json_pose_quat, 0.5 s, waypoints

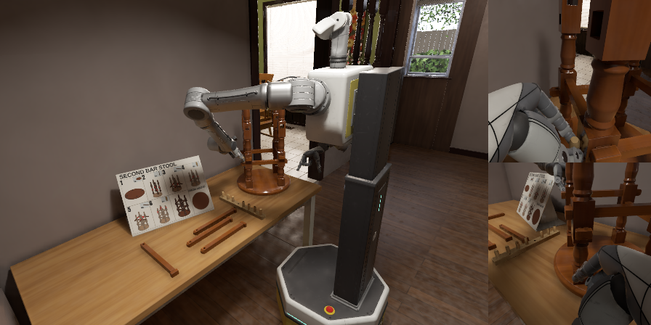R 253 -199 740, -20 54 -82, 94 35 0, 73, tips 9 -10 133, 16 110 135, 6 47 80, -11 43 72. L 553 20 814, -38 -48 -79, -72 69 -7, 0, tips 17 -40 134, 18 -63 135, 7 -48 68, -11 -47 60. Base. Camera -406 1141 1411, 60 -70 -39, -77 -63 -4
{"right": {"position": [0.253, -0.199, 0.740], "rotation": [0.245, -0.543, -0.784, -0.172], "gripper": 0.073, "thumb": [0.009, -0.010, 0.133], "index": [0.016, 0.110, 0.135], "middle": [0.006, 0.047, 0.080], "ring": [-0.011, 0.043, 0.072]}, "left": {"position": [0.553, 0.020, 0.814], "rotation": [0.284, 0.360, -0.874, 0.159], "gripper": 0.000, "thumb": [0.017, -0.040, 0.134], "index": [0.018, -0.063, 0.135], "middle": [0.007, -0.048, 0.068], "ring": [-0.011, -0.047, 0.060]}, "base": [0.000, 0.000, 0.000]}

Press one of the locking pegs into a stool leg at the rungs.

{"right": {"rotation": [0.244, -0.544, -0.784, -0.171], "thumb": [0.009, -0.011, 0.133], "index": [0.016, 0.112, 0.135], "ring": [-0.011, 0.043, 0.071]}, "left": {"position": [0.553, 0.020, 0.818], "rotation": [0.278, 0.363, -0.875, 0.157], "thumb": [0.021, -0.066, 0.123], "index": [0.022, -0.037, 0.123], "ring": [-0.011, -0.046, 0.060]}}
